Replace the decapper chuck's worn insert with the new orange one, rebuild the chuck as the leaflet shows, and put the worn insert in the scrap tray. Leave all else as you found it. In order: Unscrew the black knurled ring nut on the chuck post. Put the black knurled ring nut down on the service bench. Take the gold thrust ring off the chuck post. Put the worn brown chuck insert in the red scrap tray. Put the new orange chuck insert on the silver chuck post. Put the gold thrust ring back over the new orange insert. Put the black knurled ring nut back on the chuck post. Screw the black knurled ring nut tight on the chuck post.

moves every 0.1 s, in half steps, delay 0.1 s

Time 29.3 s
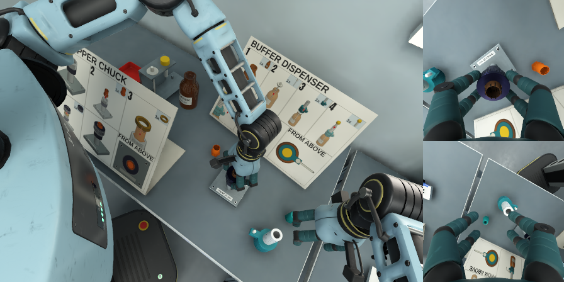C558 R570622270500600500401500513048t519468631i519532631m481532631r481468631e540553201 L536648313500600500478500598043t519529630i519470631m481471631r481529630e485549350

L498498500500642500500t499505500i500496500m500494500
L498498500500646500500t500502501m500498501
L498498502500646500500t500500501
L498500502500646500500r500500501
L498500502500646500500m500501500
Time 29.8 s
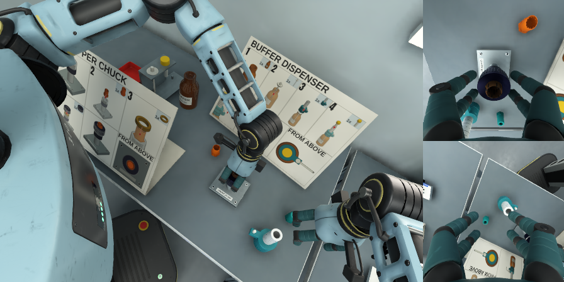C558 R569622270500600500401500513048t519468631i519532631m481532631r481468631e540553201 L536648313500600500572500570055t518535631i519465631m481465631r481535630e485555356

L498500502500646500500
L496498501500646498500
L496500499498646498500e500518512
L496498499500646500500
L498500500500644500500
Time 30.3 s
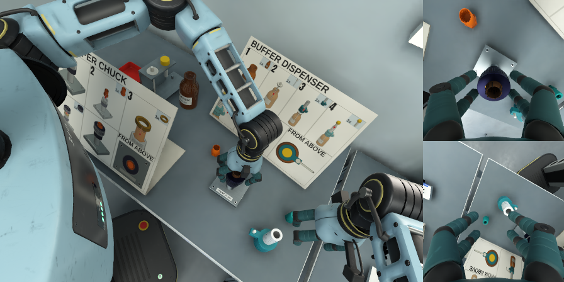C558 R570622270500600500401500513048t519468631i519532631m481532631r481468631e540553201 L536648313500600500596500472054t518535631i519465631m481465631r481535631e485559359

L498500502500644500500
L498500502500646500500
L498500502498646500500
L498498502498646500500
L498500502498646500500e498516508
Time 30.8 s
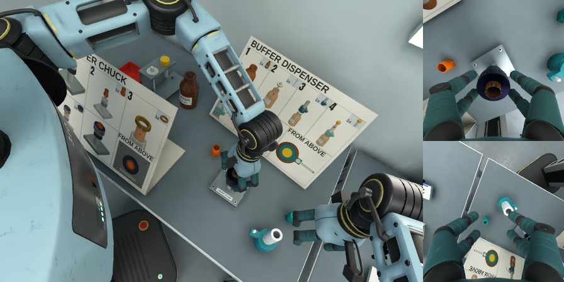C558 R570622270500600500401500513048t519468631i519532631m481532631r481468631e540553201 L536648313500600500523500403054t518535631i519465631m481466631r481535631e485564362

L498498502500646500500
L498500502500646498500
L498500502500646500500
L496500501498646500500
L498498502500644500500e500508502
